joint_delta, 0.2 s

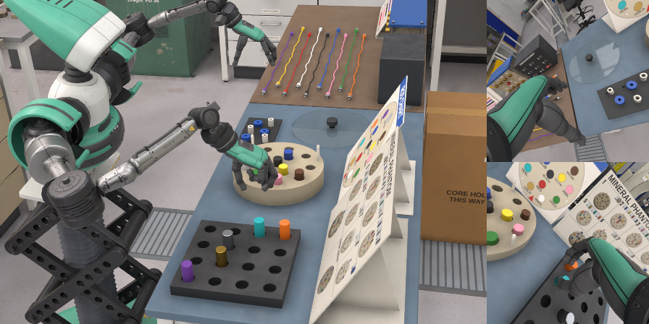R joints 99 58 -76 109 72 -74 40, 547 -179 134, 0 0 -100, 97 23 0, 35, tips 15 22 124, 24 71 125, 6 72 125, -10 40 66, -21 39 59. L joints 100 100 -68 116 85 -78 25, 429 444 181, 0 0 -100, -99 -13 0, 96, tips 15 12 123, 21 -106 124, 4 -106 125, -13 -107 122, -28 -104 102. Torso joints 229. Base. Camera 849 -1540 1039, -20 83 -52, 98 20 -5

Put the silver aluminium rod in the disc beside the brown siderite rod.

R497605508553526503480503t500498500i500502500m500501500r500500500l501500499 L500501500501500500500500 B500500500
